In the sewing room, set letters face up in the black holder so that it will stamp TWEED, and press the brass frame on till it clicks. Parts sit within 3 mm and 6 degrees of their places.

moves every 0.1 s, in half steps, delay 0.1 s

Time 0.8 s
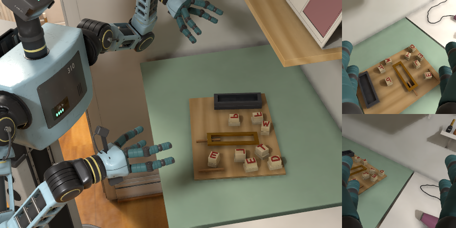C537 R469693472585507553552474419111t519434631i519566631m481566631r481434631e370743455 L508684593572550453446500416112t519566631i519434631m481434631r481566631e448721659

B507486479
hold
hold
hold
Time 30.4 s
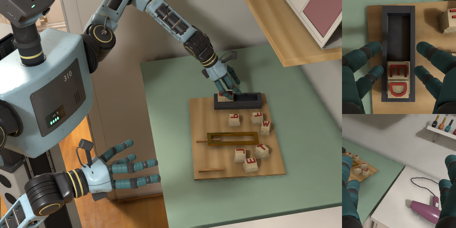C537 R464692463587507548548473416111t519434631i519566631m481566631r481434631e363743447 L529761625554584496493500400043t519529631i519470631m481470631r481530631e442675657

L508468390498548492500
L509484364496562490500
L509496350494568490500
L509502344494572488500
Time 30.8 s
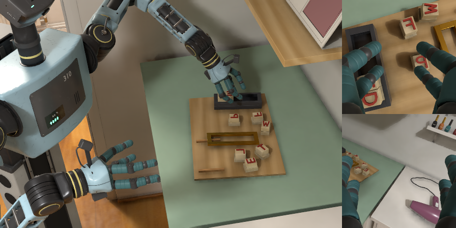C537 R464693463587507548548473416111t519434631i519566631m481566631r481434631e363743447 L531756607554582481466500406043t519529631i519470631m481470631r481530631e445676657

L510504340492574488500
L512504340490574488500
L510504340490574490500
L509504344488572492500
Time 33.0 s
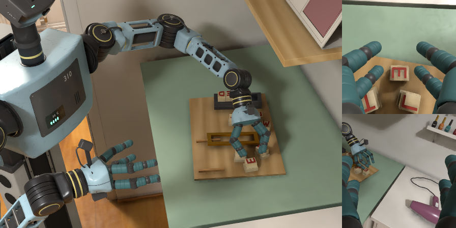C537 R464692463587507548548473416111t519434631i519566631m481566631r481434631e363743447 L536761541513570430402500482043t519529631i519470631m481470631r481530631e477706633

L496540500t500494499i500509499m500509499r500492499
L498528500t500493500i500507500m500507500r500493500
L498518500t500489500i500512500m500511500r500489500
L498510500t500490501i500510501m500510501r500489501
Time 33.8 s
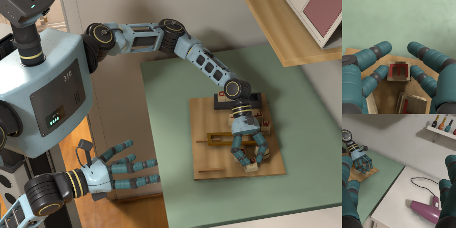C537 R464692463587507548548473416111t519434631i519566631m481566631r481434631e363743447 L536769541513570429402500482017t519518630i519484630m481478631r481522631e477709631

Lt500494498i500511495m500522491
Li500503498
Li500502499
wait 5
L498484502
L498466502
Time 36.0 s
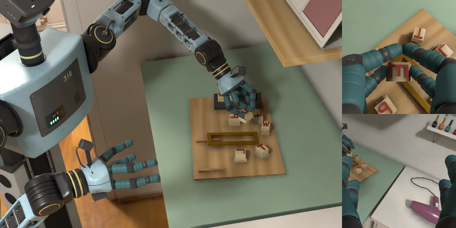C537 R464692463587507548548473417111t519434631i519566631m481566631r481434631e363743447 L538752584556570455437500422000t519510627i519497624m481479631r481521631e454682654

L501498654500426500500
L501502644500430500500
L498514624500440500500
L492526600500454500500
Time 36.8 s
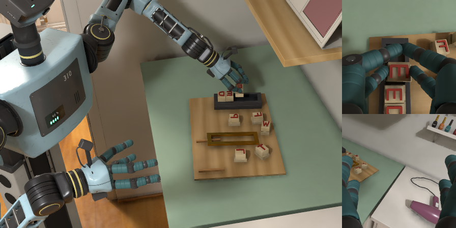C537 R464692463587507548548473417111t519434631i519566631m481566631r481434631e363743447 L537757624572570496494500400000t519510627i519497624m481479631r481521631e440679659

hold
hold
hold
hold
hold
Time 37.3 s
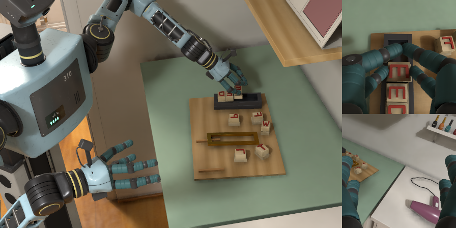C537 R464692463587507548548473416111t519434631i519566631m481566631r481434631e363743447 L536759625571570496495500400000t519510627i519497624m481479631r481521631e440681659

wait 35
L498502500
L498506502498500498500
L498510502
L496512504
L496512502e500512502
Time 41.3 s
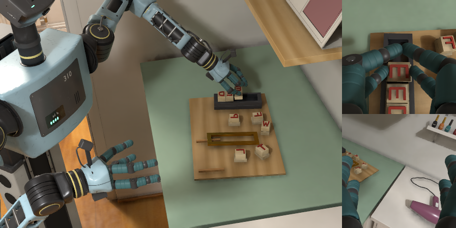C537 R464692463587507548548473416111t519434631i519566631m481566631r481434631e363743447 L536760625572569496495499400000t519510627i519497624m481479631r481521631e440681659

L496512502e498518502
L496512500
L496514500
L496514500
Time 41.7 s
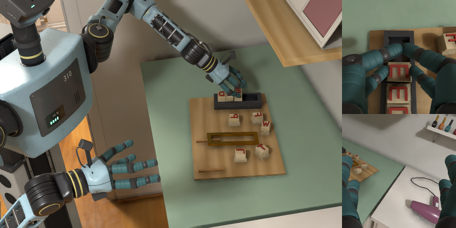C537 R464693463587507548548473416111t519434631i519566631m481566631r481434631e363743447 L536762625572569496495499400000t519510627i519497624m481479631r481521631e440684659

L494512500e498514502
L494510500e494514504
L494506500e492514504
L496504500i500502499e496512502
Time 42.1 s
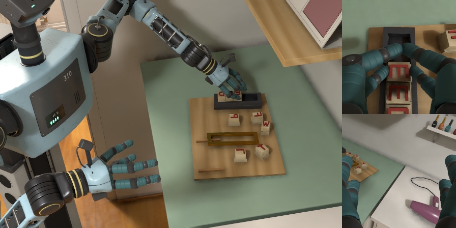C537 R464692463587507548548473416111t519434631i519566631m481566631r481434631e363743447 L536764625572569496495499400000t519510627i519497624m481479631r481521631e440686660

Lt500502500i500498501m500518493r500482493e496508502
Lt500510503i500487505m500506498r500494498
L498498500t500517504i500477506m500494500r500505500
Lt500516503i500477505m500492500r500508500
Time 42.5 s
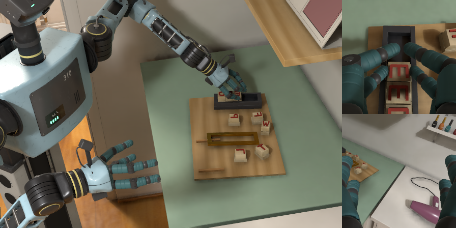C537 R464693463587507548548473416111t519434631i519566631m481566631r481434631e363743447 L536765625572569496495499400010t519516628i519490627m481478631r481522631e439687660

Lt500510502m500491501r500508501
Lm500495500
Lm500498500r500502500
hold
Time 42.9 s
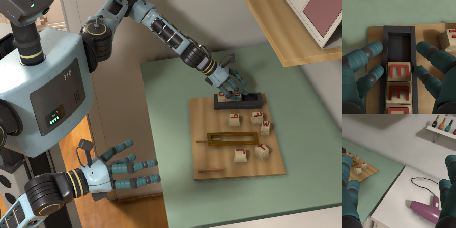C537 R464693463587507548548473416111t519434631i519566631m481566631r481434631e363743447 L536765625572569496495499400042t519529631i519471631m481470631r481530631e439687660

L498492500t500499500i500501500m500501500r500498500
L498474498t500494499i500509499m500509499r500491499
L504456490502502500500t500498500i500501500m500502500r500498500
L517448465502506504500i500500501m500501500
L532454435502510510500r500502500
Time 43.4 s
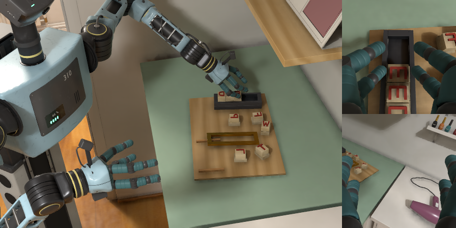C537 R464692463587507548548473416111t519434631i519566631m481566631r481434631e363743447 L536761625572569496494500400035t519526631i519475631m481474631r481526631e438686660

L547474402501514516500i500499500
L558490380501516520500
L563502370503518522500
L558506374503518520500
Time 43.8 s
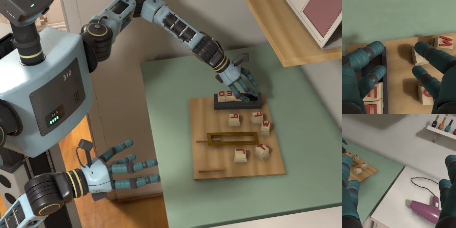C537 R464693463587507548548473416111t519434631i519566631m481566631r481434631e363743447 L544757609565576491487500401038t519527631i519473631m481473631r481527631e449687657

L550506388503516518500
L541506405502514514500
L533502427502510510500
L524502447502508506500
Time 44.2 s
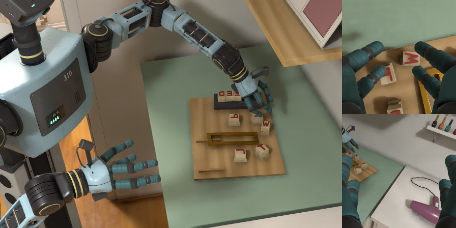C537 R464693463587507548548473416111t519434631i519566631m481566631r481434631e363743447 L553759591555583487478500402038t519527631i519473631m481473631r481527631e466692647

L513500470
hold
hold
L498498500500500500500
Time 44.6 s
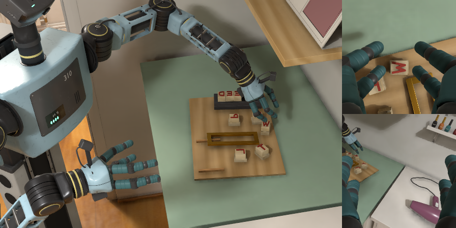C537 R464693463587507548548473416111t519434631i519566631m481566631r481434631e363743447 L556759586553584487475500403038t519527631i519473631m481473631r481527631e471694642

hold
hold
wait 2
Le498514498
hold
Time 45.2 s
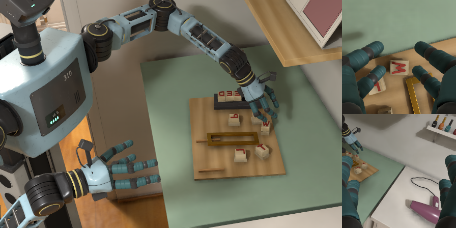C537 R464693463587507548548473416111t519434631i519566631m481566631r481434631e363743447 L556759586553584487475500403038t519527631i519473631m481473631r481527631e471694642

Le496524500
Le496526500
Le494534500
Le492536500
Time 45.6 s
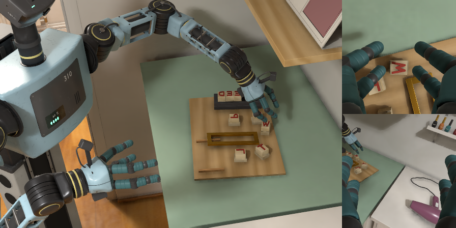C537 R464693463587507548548473417111t519434631i519566631m481566631r481434631e363743447 L556759586553584487475500403038t519527631i519473631m481473631r481527631e470697643

Le492540498
L498498500e490548496
Le488556494
Le484572487
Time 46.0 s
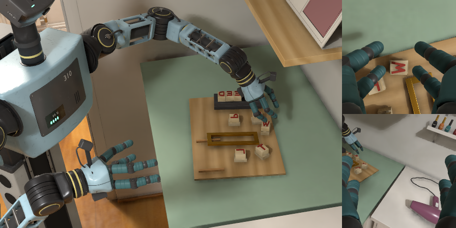C537 R464692463587507548548473416111t519434631i519566631m481566631r481434631e363743447 L556759585553584486475500403038t519527631i519473631m481473631r481527631e469703642

Le481582481
Le479596469
Le476606455
Le474612439
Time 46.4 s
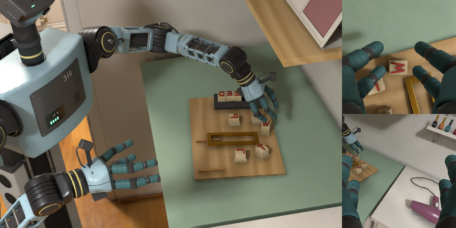C537 R464693463587507548548473417111t519434631i519566631m481566631r481434631e363743447 L556759585552584486475500403038t519527631i519473631m481473631r481527631e466715640

Le475612423
L498500502e477604407
Le483580417
hold
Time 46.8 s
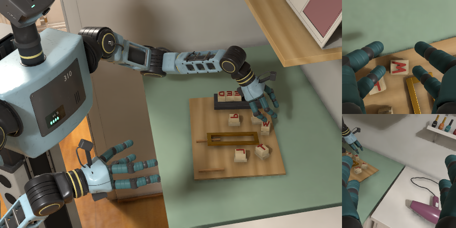C537 R464693463587507548548473417111t519434631i519566631m481566631r481434631e363743447 L556759586552584486475499403038t519527631i519473631m481473631r481527631e462733629

L498498498
hold
hold
hold
hold
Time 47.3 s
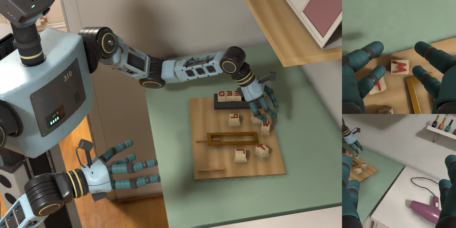C537 R464692463587507548548473416111t519434631i519566631m481566631r481434631e363743447 L556759586553584487475500403038t519527631i519473631m481473631r481527631e461739623

L498512498
L500528498
L500542498
L500546498t500499500
L498540498t500495499i500506499m500506499r500494499
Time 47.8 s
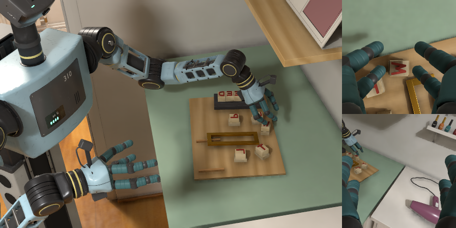C537 R464693463587507548548473416111t519434631i519566631m481566631r481434631e363743447 L556763585553584487475500403038t519527631i519473631m481473631r481527631e460740622

L498532498t500495500i500504500m500504500r500496500
L498518500t500489500i500511500m500511500r500489500
L498512500500498500500t500498500i500502500m500502500r500498500
Lt500495498i500509497m500510497r500489497
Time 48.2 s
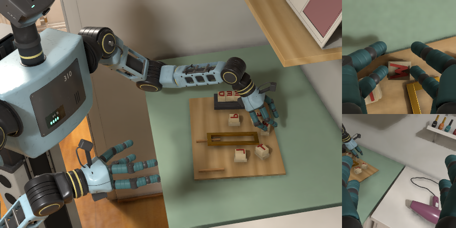C537 R464692463587507548548473416111t519434631i519566631m481566631r481434631e363743447 L556769585553584487475500403026t519521631i519478631m481478631r481523631e458741621

L498506500t500491495i500516493m500519492r500481492
Lt500488495i500519492m500523491r500477491
hold
Lt500497499i500506498r500478491
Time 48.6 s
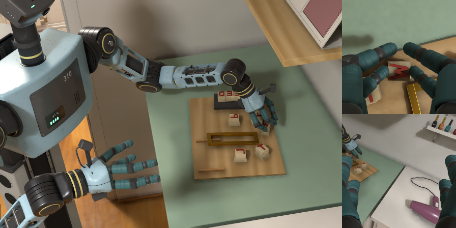C537 R464693463587507548548473416111t519434631i519566631m481566631r481434631e363743447 L556770585553584487476500403001t519510627i519493625m481479630r481521630e458742621

Li500502499
hold
Lm500522491
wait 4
L498498502
L498486502
L498468502
L498442502
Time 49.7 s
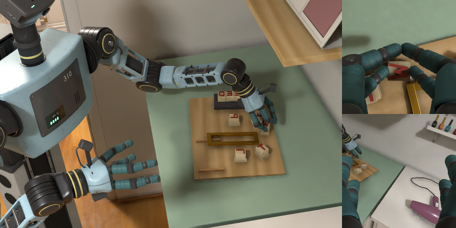C537 R464693463587507548548473416111t519434631i519566631m481566631r481434631e363743447 L556769585553584487476500403000t519509627i519496624m481479630r481521630e458741621

L498424508
L491418534500496500500
L482424567500490500500
L470444607500484500500
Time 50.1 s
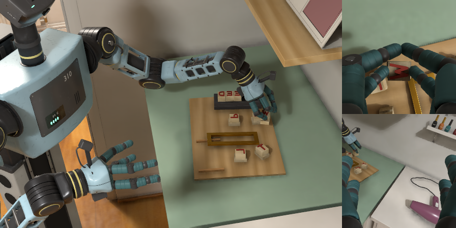C537 R464693463587507548548473416111t519434631i519566631m481566631r481434631e363743447 L555757588553584488477500403000t519509627i519496624m481479630r481521630e461739622

L463468631500480500500
L461486639500478500500
L463498633500480500500
L466512613502484502500
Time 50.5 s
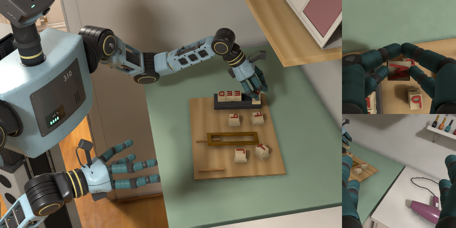C537 R464692463587507548548473417111t519434631i519566631m481566631r481434631e363743447 L550752608555583493488499401000t519509627i519496624m481479630r481521630e454738630

L469526591502486502500
L474534559
L481536535
L487526516
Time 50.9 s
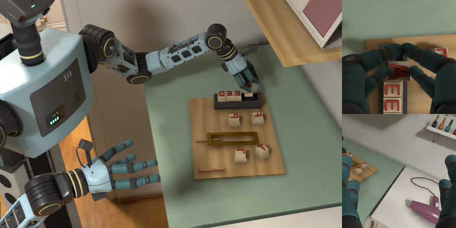C537 R464692463587507548548473417111t519434631i519566631m481566631r481434631e363743447 L545756622554584496494499400000t519509627i519496624m481479630r481521630e447740633

hold
hold
hold
hold
hold
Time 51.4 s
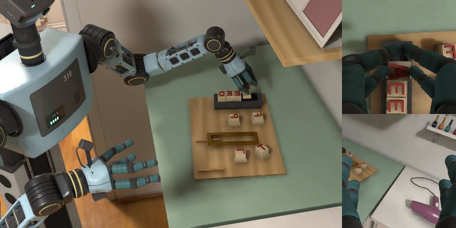C537 R464692463587507548548473416111t519434631i519566631m481566631r481434631e363743447 L545759624554584497495500400000t519509627i519496624m481479630r481521630e444741633

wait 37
L496502502
L496508502
L496510504500502500500
L496512504
L496512504
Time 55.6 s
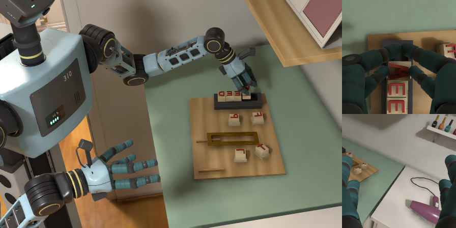C537 R464692463587507548548473416111t519434631i519566631m481566631r481434631e363743447 L544760624554584497495500400000t519509627i519496624m481479630r481521630e444742633

L494514502e492500504
L494514502
L494512500
L496512500
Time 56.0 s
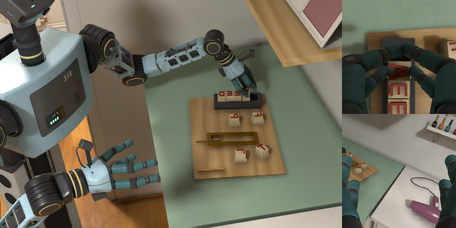C537 R464692463587507548548473416111t519434631i519566631m481566631r481434631e363743447 L544762625554584497494500400000t519509627i519496624m481479630r481521630e442742633

L496512500
L494510500
L494508500
L494504500
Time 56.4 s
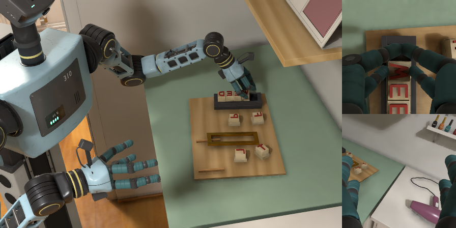C537 R464693463587507548548473416111t519434631i519566631m481566631r481434631e363743447 L543764625554584497494500400000t519509627i519496624m481479630r481521630e441742633

L496502500t500502500i500499500m500518493r500482493
L498498500t500510503i500488504m500506498r500494498
Lt500518504i500478506m500495500r500505500
Lt500517504i500477506m500492501r500508501
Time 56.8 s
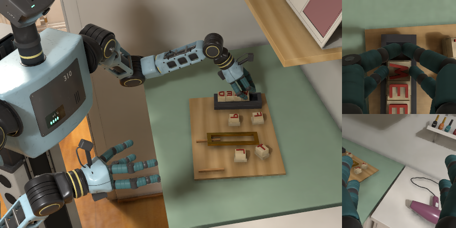C537 R464693463587507548548473416111t519434631i519566631m481566631r481434631e363743447 L543765625554584497494500400003t519512627i519493625m481478630r481522630e441743633

Lm500491501r500508501
Lm500495500
Lm500498500r500502500
hold
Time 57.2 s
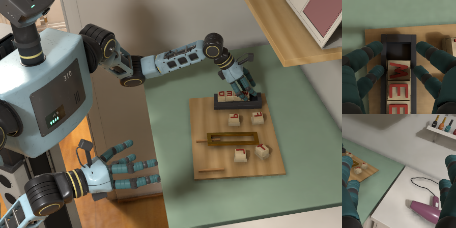C537 R464693463587507548548473416111t519434631i519566631m481566631r481434631e363743447 L543765625554584497494500400041t519529631i519472631m481470631r481529631e441743633

L498492500
L498476498
L498458488500498498500
L501452462500490496500
L502456430500482494500
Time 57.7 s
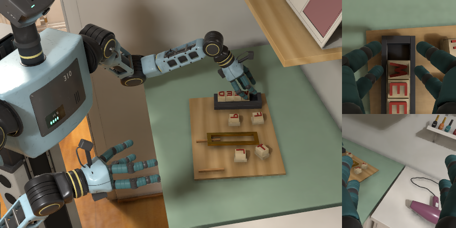C537 R464692463587507548548473416111t519434631i519566631m481566631r481434631e363743447 L543762624554584497494500400042t519529631i519471631m481470631r481530631e442742633

L506470398500472492500
L506486374500466490500
L507498358500464488500e542520435
L507502350500462486500e549518422
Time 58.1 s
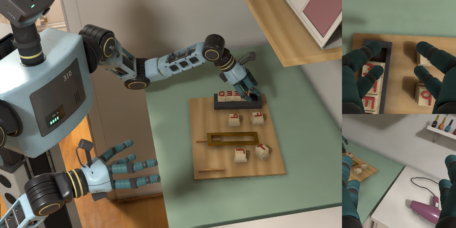C537 R464692463587507548548473416111t519434631i519566631m481566631r481434631e363743447 L544757610557582505508500400042t519529631i519470631m481470631r481530631e447744628

L507504348502462486500e553516408
L507504350502462486500e554512392
L507502354502464488500e552506384
L507502364502466488500e546500384
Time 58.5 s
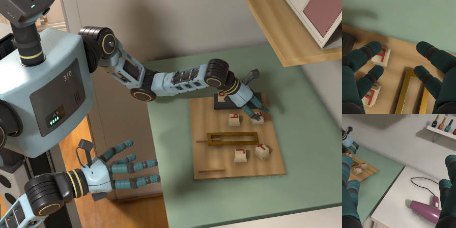C537 R464693463587507548548473416111t519434631i519566631m481566631r481434631e363743447 L546758586560578519530501405043t519529631i519470631m481470631r481530631e455747614

L504500380504470490500
L504500400504476490500e522494397
L501500424502482492500e507496406
L500500446500488494500e497498422
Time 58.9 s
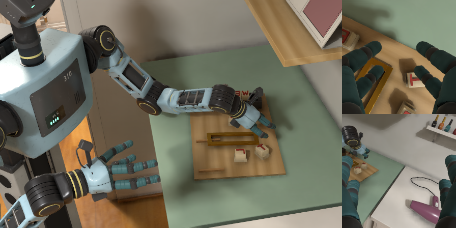C537 R464693463587507548548473416111t519434631i519566631m481566631r481434631e363743447 L548758566559574533547501412043t519529631i519470631m481470631r481530631e462746595

L499500470
L498500486500496498500
hold
L498498500500500500500
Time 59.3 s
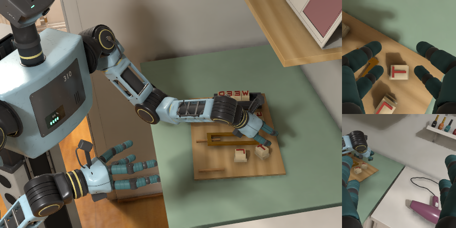C537 R464693463587507548548473416111t519434631i519566631m481566631r481434631e363743447 L548758559559572536552500415043t519529631i519470631m481470631r481530631e461746585

L498498502
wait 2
L500500502
L500504502
L500520502
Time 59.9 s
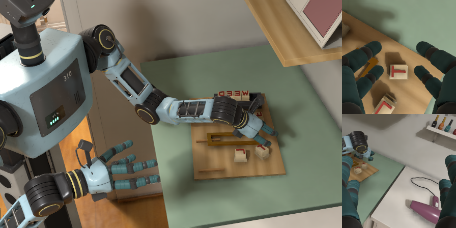C537 R464693463587507548548473416111t519434631i519566631m481566631r481434631e363743447 L548758558559572536552500415043t519529631i519470631m481470631r481530631e461746585

L500536504
L500548504
L500548504t500498500i500503500m500502500r500498500
L500540502500498500500t500494499i500508499m500508499r500492499
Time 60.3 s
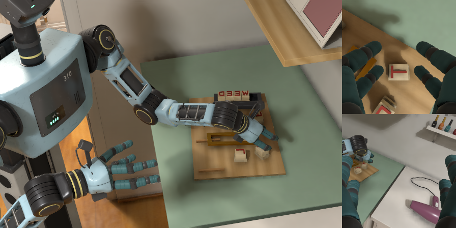C537 R464693463587507548548473416111t519434631i519566631m481566631r481434631e363743447 L548764559559572537553500415042t519529631i519470631m481470631r481530631e460747585

L498530502t500493500i500507500m500507500r500493500
L498518500t500488500i500512500m500512500r500488500
L498510502t500494500i500505500m500506500r500494500
L498506502t500496498i500508497m500508497r500492497
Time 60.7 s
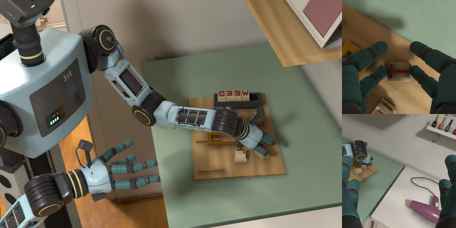C537 R464693463587507548548473416111t519434631i519566631m481566631r481434631e363743447 L548769559559572537553500415022t519519631i519480631m481478631r481522631e459748585

Lt500494496i500514493m500517493r500483493
L500504502t500489495i500520491m500523490r500476490
Lt500491496i500515493
Lt500496498i500507497r500477491
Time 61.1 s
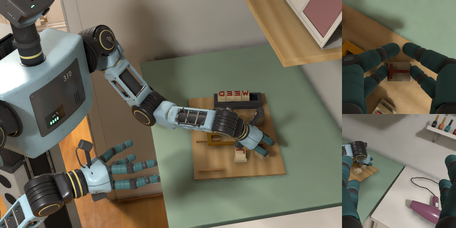C537 R464693463587507548548473416111t519434631i519566631m481566631r481434631e363743447 L548770559559572537553500415000t519510627i519496625m481479630r481521631e458748585

hold
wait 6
L498486502
L498468502
L500442502
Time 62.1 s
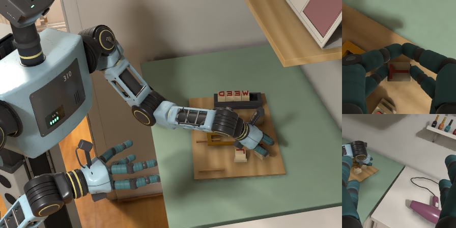C537 R464693463587507548548473416111t519434631i519566631m481566631r481434631e363743447 L548769559559572537553500415000t519510626i519497624m481479630r481521631e458748585

L500422508500502500500e522486503
L501416538500510500500
L503424574500520500500
L506448614500530500500
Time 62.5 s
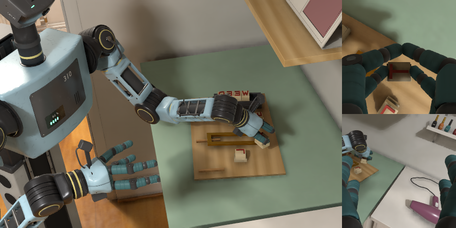C537 R464693463587507548548473416111t519434631i519566631m481566631r481434631e363743447 L549757561560572535550500414000t519510626i519497624m481479630r481521631e461747586

L509470638500538500500
L509486652500542500500e459506629
L509492654500542498500e453498630
L509492654500542498500
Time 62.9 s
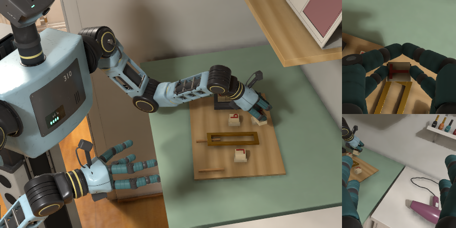C537 R464692463587507548548473417111t519434631i519566631m481566631r481434631e363743447 L550752583565573521531500405000t519510626i519497624m481479630r481521631e457748603

L509494654502542498500
L507496648502542498500
L505500638500538498500
L500510618500530498500
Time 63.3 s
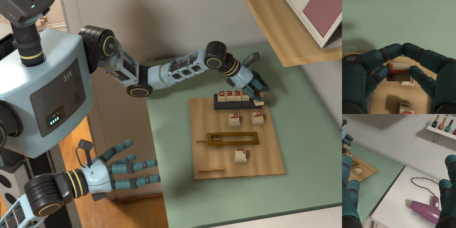C537 R464692463587507548548473417111t519434631i519566631m481566631r481434631e363743447 L552752608569572505507500400000t519510626i519497624m481479630r481521631e449746622

L495522594500522498500
L490532562500514500500
L487534534e474500513
L490526514
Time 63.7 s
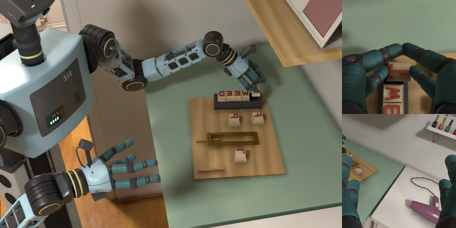C537 R464692463587507548548473417111t519434631i519566631m481566631r481434631e363743447 L551756623569572495494500400000t519510626i519497624m481479630r481521631e443744629

hold
hold
hold
hold
hold
